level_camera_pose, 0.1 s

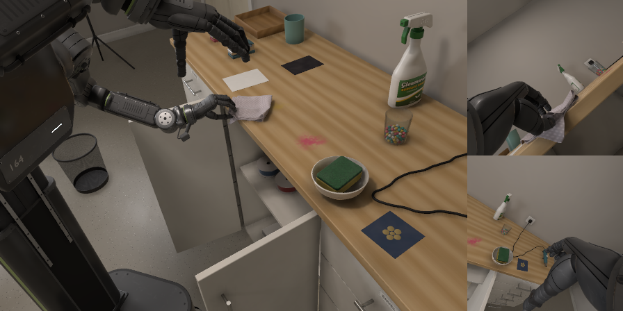R -66 259 538, 17 98 2, 98 -17 9, 81, tips 13 -10 103, 18 89 104, 3 90 105, -11 90 102, -24 88 86. L -91 664 1004, 83 53 18, -52 85 -10, 12, tips 13 -27 104, 18 -52 105, 3 -51 105, -11 -52 102, -23 -53 92. Camera 1562, -8 64 76, 99 13 0
R483565384517598502598483509081t500500500i500500500m500500500r500500500l500500500 L477666501583553518448585490012t500500500i500500500m500500500r500500500l500500500

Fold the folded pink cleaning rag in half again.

R483565384517598501598483509081 L478665501583553518448585490016t500502500i500499500m500498500r500498500l500498500
